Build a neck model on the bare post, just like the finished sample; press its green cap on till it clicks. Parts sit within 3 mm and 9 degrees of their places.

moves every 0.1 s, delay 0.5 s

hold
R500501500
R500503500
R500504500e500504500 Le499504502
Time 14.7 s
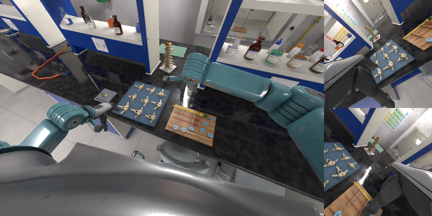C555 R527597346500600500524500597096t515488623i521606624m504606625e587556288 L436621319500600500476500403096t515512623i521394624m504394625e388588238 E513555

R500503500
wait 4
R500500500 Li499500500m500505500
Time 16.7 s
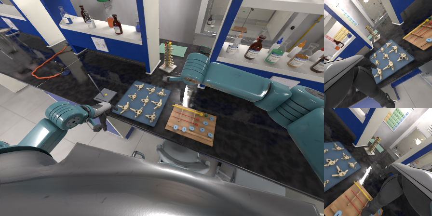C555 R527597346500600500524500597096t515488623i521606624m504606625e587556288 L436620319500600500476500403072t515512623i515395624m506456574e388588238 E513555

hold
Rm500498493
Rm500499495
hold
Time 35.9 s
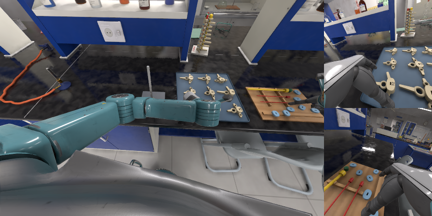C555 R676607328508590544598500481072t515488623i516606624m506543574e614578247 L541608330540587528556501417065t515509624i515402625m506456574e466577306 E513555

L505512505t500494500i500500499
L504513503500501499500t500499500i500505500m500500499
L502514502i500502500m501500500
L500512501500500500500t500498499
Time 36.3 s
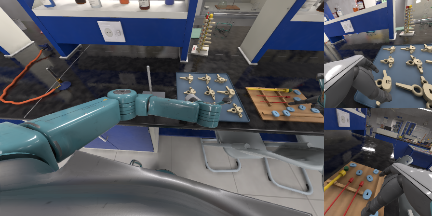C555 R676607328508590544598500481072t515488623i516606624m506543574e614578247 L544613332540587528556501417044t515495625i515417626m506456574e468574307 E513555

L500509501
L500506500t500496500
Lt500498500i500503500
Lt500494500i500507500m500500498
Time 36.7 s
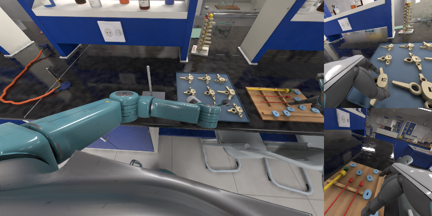C555 R676607328508590544598500481072t515488623i516606624m506543574e614578247 L546619334541587528556500417037t515490625i515421625m506456574e468576306 E513555

Lt500499500i500499500m499500500
Li500497500
Rt500501500i500499500 Lt499500500i500501500
R500504499t500506502i500494502 L500500501t500495500i500505500
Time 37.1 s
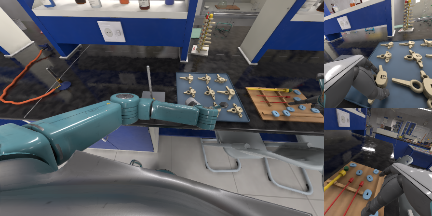C555 R676607328508590544598500481072t515488623i516606624m506543574e614578247 L546621334541587528556501417033t515487624i515421625m507456574e468577305 E513555

R500510497t500511501i500489501 L500501501
R500515497500501500500t500514500i500485498 Lt500495500i500505500
R501516498t500511498i500488496 Lt500496500i500505500
R500514499t500509493i500490489 Lt500499500i500502500
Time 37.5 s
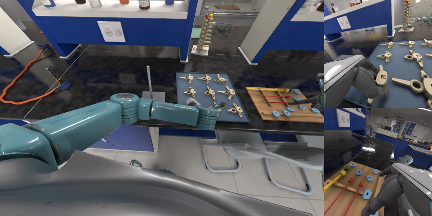C555 R676607328508590544598500481071t515488623i516605624m506543574e614578247 L546621334541587528556500417031t515485624i515422625m506456574e468577305 E513555

R500510500t500511486i500489484 Lt500496499i500505499m500500499
Rt500511485 Lt501491498i501509498m501500497
Rt500504491
R500500500t500501497i500501500 L500493500t500495499i500505499m500500497
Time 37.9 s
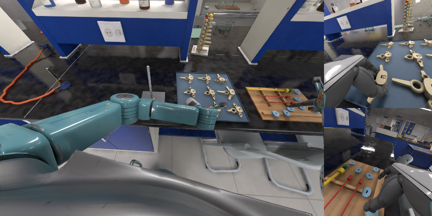C555 R676612327509590544598500480048t515503624i516588623m506543574e613580246 L546621334541587528556500417024t515481625i515427626m506456574e468577305 E513555

Rt500503499i500498500m500500499 L500484500t500497500i500503500m500500497
Rt500502498i500499500m500501500 L498475501500502500500m500500497e495488510
Rt499501500i500498499 L494469501500506500500m500500497e488485515
Rt500500499i500501500m500500501 L485462504500514500500e471482521
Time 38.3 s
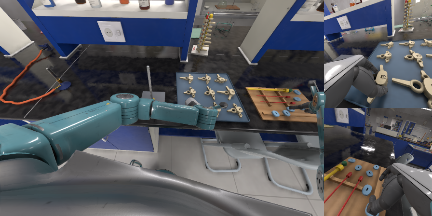C555 R676615327509590544598500480030t516515609i516577607m506543574e613581246 L546621334541587528556500417022t516479624i515428625m507456571e468577305 E513555

L476455508500523500500e452477525
Ri500501500 L469449511499529500500t500495499i501505499m500500499e438471525
L465446512499532500500t500494499i501506499m500500498e431467519
L465445512500533500500t500493499i501507499m500499498e431465511
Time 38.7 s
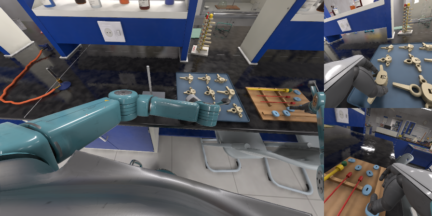C555 R676615327509590544598500480029t516517608i516576608m506544574e613581246 L545612334542587526552500415023t515480624i515427626m506456568e466573309 E513555

L467444513500534500500t500492498i500508498m500499498e436464504
L467444513499534500500t501491498i501509498m500499498e443465498
L466443513499534500500
L462446514499535499500
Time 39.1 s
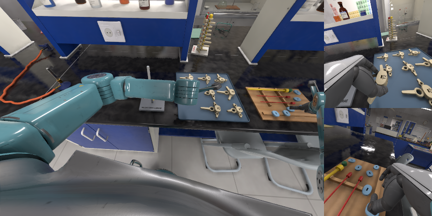C555 R676615327508590544598500480029t516517607i516577608m506543575e613581246 L533591338548587508516500401023t515480624i515428625m506456566e442562319 E513555

L457452517499536499500m500500499
L451467519500536499500
L446483521500534498500
L452495518499527499500
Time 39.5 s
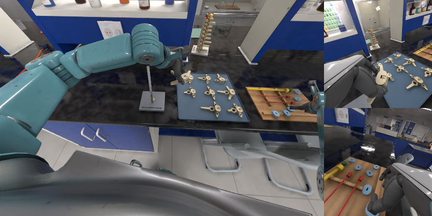C555 R676614326509590544598500480029t516517607i516577608m506543575e613581246 L518568342546588484467499405023t515480624i515428625m506455564e418547319 E513555

L464501513499520499500
L480507507499512500500
L493510503
L499508501500501501500
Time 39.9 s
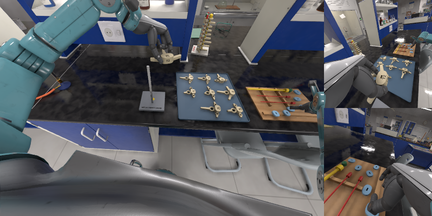C555 R676614327509590544598500480029t516517607i516577608m506543575e613581246 L498554349532587463425500434023t515479624i516428625m506455563e408542315 E513555

L501505501
L501503500
hold
hold
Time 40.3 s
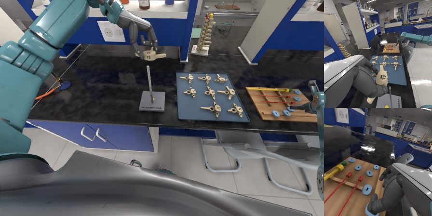C555 R676614326509590544598500480029t516517607i516577608m506543575e613581246 L487555352525586457414500449023t515479624i516428625m506455563e408544315 E513555

L497500493502497500500
L495501486503495501500
L495500486503495501500
L497500490502496500500
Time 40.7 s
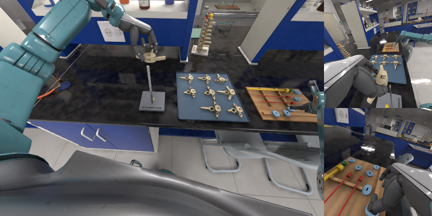C555 R676614327509590544598500480029t516517607i516577608m506543575e613581246 L488557352525587457414500450023t515479624i516428625m506455563e408544315 E513555

L499503495501498500500
L500505498
L500506499
L500506500
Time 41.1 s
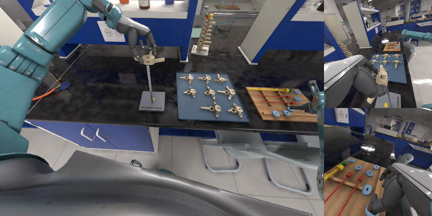C555 R676614327509590544598500480029t516517607i516577608m506543575e613581246 L486557348526588461417501445023t515479624i516428625m506455563e403545312 E513555

L500504500
hold
hold
hold
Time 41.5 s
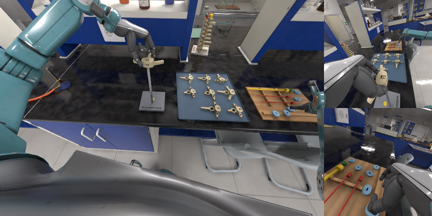C555 R676614327509590544598500480029t516517607i516577608m506543575e613581246 L486559347527589463418501443023t515479624i516428625m506455563e401546311 E513555

L500511500
R500501501 L500524500t501494499i500505499
R501504504 L500538500t501497500i500502500m500500501e494513493
R502508507 L500547500m500501502
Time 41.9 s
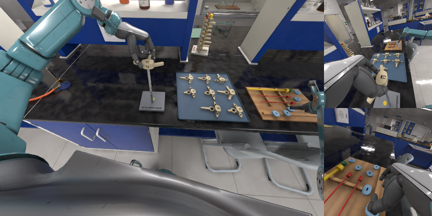C555 R676614327509590544598500480029t516517607i516577608m506543575e613581246 L486560347527589463418501443023t515480624i516428625m506455563e401546311 E513555

R503514512499500501500 L500553500m500501503
R504517515 L501555500
R502517513500500500500 L501554501
R501514508 L501552500
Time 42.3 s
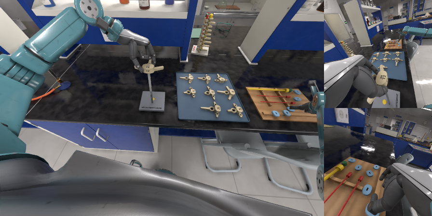C555 R676615327509590544598500480029t516517607i516577608m506543575e613581247 L486570347527589462417501444024t516480624i515428625m506455563e399550309 E513555

R501510503 L500552500t500494499i500503499m500500501
R501508501 L500552500500500499500t500493499i500505499m500499500e504518494
R500505500 L499542500m500500499
L499529500500499500500t501492499i501506499m500500498
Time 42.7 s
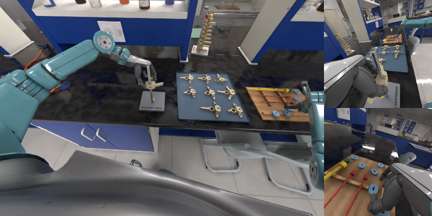C555 R678622332508590543598501481029t516517607i516577608m506543575e610578254 L486593347527589462417501444024t516481624i515428625m506456566e399559306 E513555

L500517500i501507499m500500498
R500501500 L500510500t501491499i501509499
Lm500499499
hold
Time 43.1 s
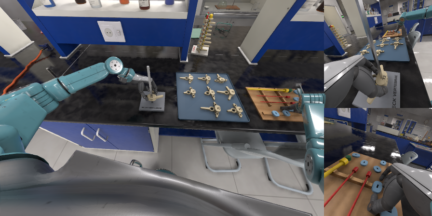C555 R678625333508590543598501480029t516517607i516577608m506543575e609578256 L486614347527588462417501444023t515480624i515428625m506455566e400567303 E513555

Lt501490498i501509498m500500499
Rt500500499i500499500 Lt501489498i501510498
Rt500503499i500497500 Lt500492499i500507499
Rt500506499i500495500 Lt500497500i500502500
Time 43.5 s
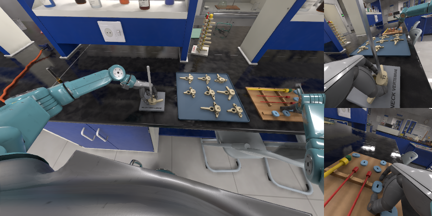C555 R678625333508590543598501480029t516517607i516577607m506543575e609578256 L486618347528588462418502443023t516480624i515429626m506455563e401569303 E513555

R500502501t500505500 L500500500t500501500i500499500m500500501
Ri501495500 Lt500501500i500499500
Ri501495500 L500499500t500502500i500498500
Ri501495500 L499494501t500503500i500498500
Rt500498500i500499500 L497487503t500506500i500493500m500500501
Rt500501500i500499499m500500498 L489481514t500504500i500494500m500501505
R499501500t500503499i500497498m500500497 L480477523i500496500m500500506
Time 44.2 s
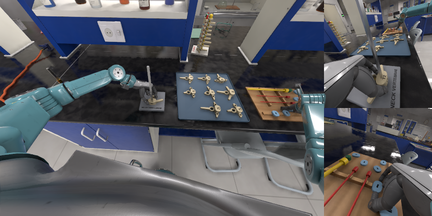C555 R678625334508590543598501480021t516522606i517573607m506543575e609578256 L486618347528588462418501443025t516481624i515427626m506455563e401569303 E513555

R499500500m500500497 L468471522500498500500m500500506
R500497501t501505499i501494499m500500497 L460465515499495500500m500500505
R500490501m500500497 L457464510499494501500t499500500m500501504
R498483501500499500500t500503500i500496500m500500497 L460467508499494501500m500501503
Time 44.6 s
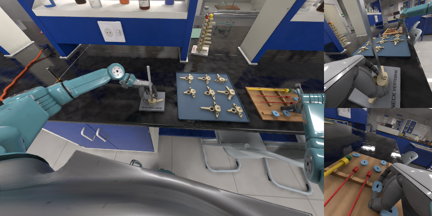C555 R678625334508590543598501480020t516521606i517569607m506543575e609578256 L485615348527589462418501443031t516485624i515422626m506455564e400567303 E513555

R491477501500495500500t500502499m500500497 L469475506500496500500
R481474501500490500500t500501499m500500497 L478483504500497500500
R466475499500482500500m500500497 L487490502
R452477499500474500500t500502499m500501498e509512464 L493494501
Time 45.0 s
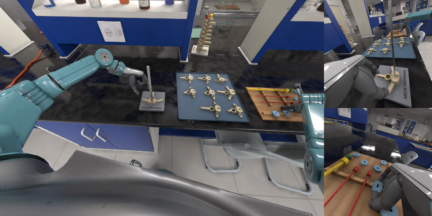C555 R677625334508590543598501480018t517523606i517569607m506544571e609578256 L470602356529588463421501439033t516486624i515420626m506456572e394560302 E513555

R443478500500469500500m500501498e510507465 L496498501500499500500
R439478502500467501500t500503499i501495498m500501498e509502472
R439476503500466501500t500504499i501494498 L500500500
R439475503500466501500
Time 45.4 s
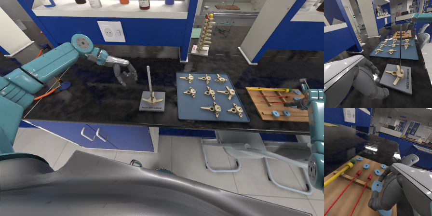C555 R672615334504590544600501491018t517523606i517569608m506544567e611581248 L458592359531588465424501434033t515486624i515420626m506457574e389556299 E513555

R438476504500466501500m500500499
R438478504500466501500
R438477504500466501500
R439476504500466501500
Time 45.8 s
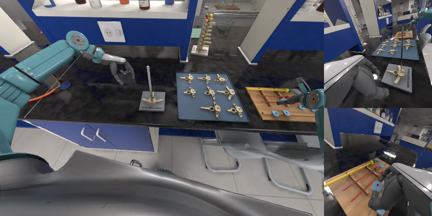C555 R647605334485590541594500535019t517523607i517569608m506545564e615583236 L457591359531588465425501434033t515486624i515420626m506457574e389555299 E513555

R439476505500466501500
R438476505500466501500
R437476503500466501500
R437475502500466501500
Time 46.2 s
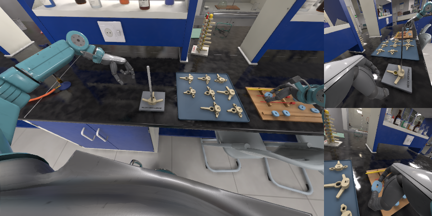C555 R620596336468590529566500575019t517523607i517569608m506545563e617581236 L457591359531588465425500434033t515486624i515420626m506457574e389555299 E513555

R437474502500466501500
R437473504500466501500
R436473504500466501500i501495498
R435475503500467501500t500504498
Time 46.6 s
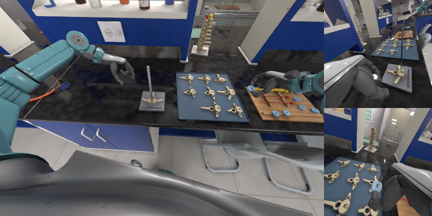C555 R593586337458590510523500597019t517523607i517569608m506545563e615578247 L457591359531588465425500434033t515486624i515420626m506457574e389555299 E513555

R435475503500467501500
R435475504500467500500t500502499i501497499
R434475505500467500500t500501499i500497499m500500502
R434476503500468501500e456457535
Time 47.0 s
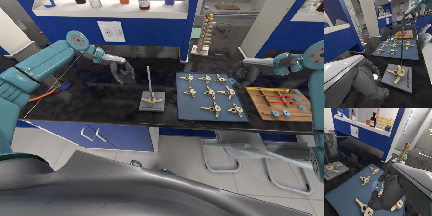C555 R566575337458590488473500596019t517523607i517569608m506545563e606572265 L457591359531588465425500434033t515486624i515420626m506457574e389555299 E513555

R437478502500469501500t500502499i500496499e459448527
R444480502501473500500t500503499e451449522 Le500497501
R457485502501479500500i501495498m500500499e452459514
R470490501500485501500t500504498i501494498m500500498e462469506
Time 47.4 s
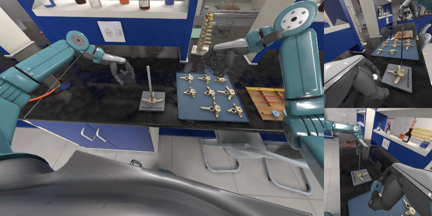C555 R539564338469590469430501572019t517523607i517569608m506545563e588560284 L457591359531588465425500434033t515486624i515420626m506457574e389555299 E513555

R483494500500491501500e477479502
R491496500501496500500
R496498500i501495498
Rt499502499i500497499
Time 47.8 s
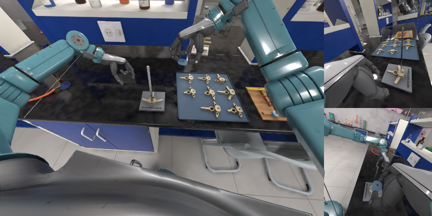C555 R514555339485590458406500535019t517523607i517569608m506545565e568539294 L457591359531588465425500434033t515486624i515420626m506457574e389555299 E513555

Rt499501499m500500502
hold
Rt500501499m500499503
hold
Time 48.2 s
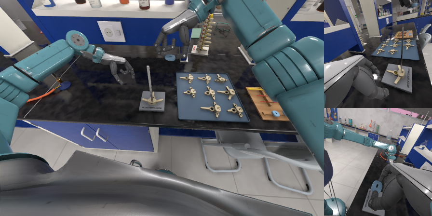C555 R507552339490590457403500524019t517523607i517569608m506545563e561533295 L457591359531588465425500434033t515486624i515420626m506457574e388555299 E513555

B503500505
B510501519
B519502537
B525503548
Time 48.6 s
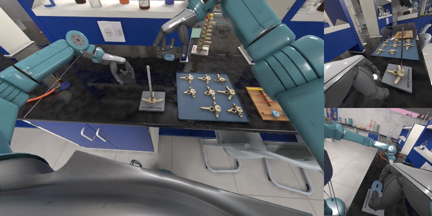C555 R507552339489590457403500524019t516523606i517569608m506545565e562533295 L457591359531588465425500434033t515486624i515420626m506457574e388555299 E513555

B525503549
B520502538
B510500520
hold
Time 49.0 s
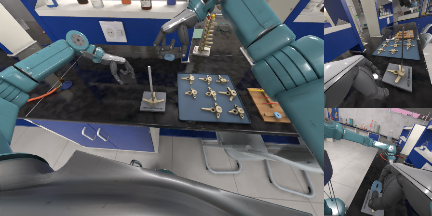C555 R507552339489590458403500524018t516523606i517569608m506544566e560533298 L457590359531588465425501434033t515486624i515420626m506457574e387555299 E513555

hold
hold
hold
hold
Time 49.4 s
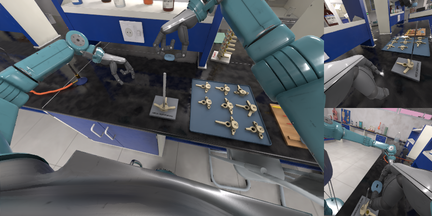C555 R507552339490590457403500524018t516523606i517569608m506544566e562533294 L457591359532588465425501434033t515486624i515420626m506457574e389555298 E513555

hold
R500505498
R500512497e510508500
R500517497500499500500e512507499
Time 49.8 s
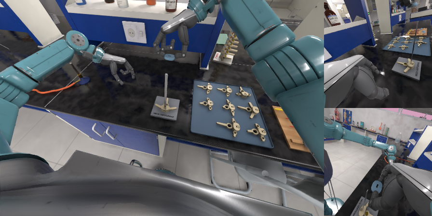C555 R507552339489590457403500524018t516523606i517569608m506544566e562533295 L457591359531588465425500434033t515486624i515420626m506457574e389555299 E513555

R501518497e511507499
R501515498e509506499
R500511499e505503500
R500506500e503500500
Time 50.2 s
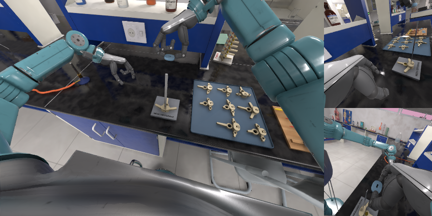C555 R507554338489590457403500524018t516523606i517569608m506544566e564535295 L457591359531588465425501434033t515486624i515420626m506457574e389555299 E513555

Re502499500
R500501500
hold
R500500500
